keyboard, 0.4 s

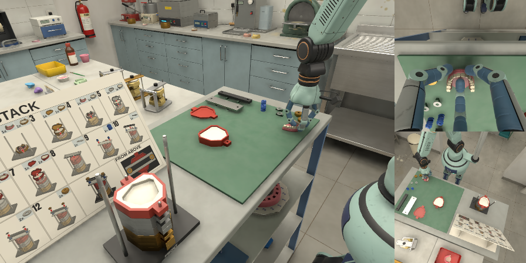R 326 444 717, 0 100 0, -95 0 -30, 24, tips 0 -24 147, 16 9 146, -16 9 146. Base. Camera 476, -3 53 84, 100 5 0

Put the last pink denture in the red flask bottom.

> x15 thumb 0 7 0 index -5 -3 0 middle 5 -3 0
